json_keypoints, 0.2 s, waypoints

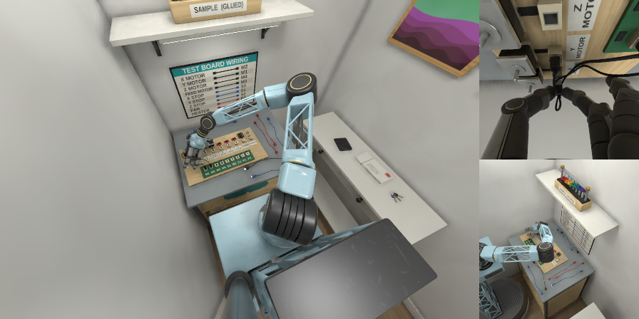R 644 267 82, -1 63 -77, -100 5 6, 8, tips 0 -17 176, 30 94 177, 0 15 178, -30 94 176. Base. Camera 5 178 902, 50 -20 -84, -37 -93 0
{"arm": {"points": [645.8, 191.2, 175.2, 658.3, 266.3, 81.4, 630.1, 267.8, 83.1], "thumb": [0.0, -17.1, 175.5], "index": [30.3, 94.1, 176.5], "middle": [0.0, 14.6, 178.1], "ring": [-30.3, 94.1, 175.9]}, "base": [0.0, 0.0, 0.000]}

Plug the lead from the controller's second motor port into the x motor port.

{"arm": {"points": [645.8, 189.7, 173.6, 654.2, 265.0, 80.0, 634.3, 266.0, 81.2], "thumb": [0.0, -0.4, 168.5], "index": [30.3, 94.2, 176.4], "middle": [0.0, -12.6, 165.0], "ring": [-30.3, 94.1, 175.8]}, "base": [0.1, 0.0, 0.000]}
